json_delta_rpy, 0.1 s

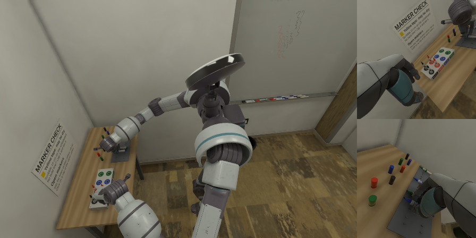R 688 -268 845, 0 0 -100, 3 -100 0, 9, tips 21 48 153, 34 77 154, 9 78 154. L 581 227 1045, 0 0 -100, -94 34 0, 40, tips 21 -28 153, 34 -88 154, 9 -88 154. Base. Camera 189 689 2056, -1 -72 -69, -100 6 -5

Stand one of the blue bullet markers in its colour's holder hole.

{"right": {"position": {"x": -0.1, "y": -0.4, "z": 9.3}, "rotation": {"roll": 1.4, "pitch": -0.7, "yaw": 1.0}, "grip": 0.00, "thumb": {"thumb_x": 0.0, "thumb_y": -1.9, "thumb_z": 1.5}}, "left": {"grip": 0.34}}
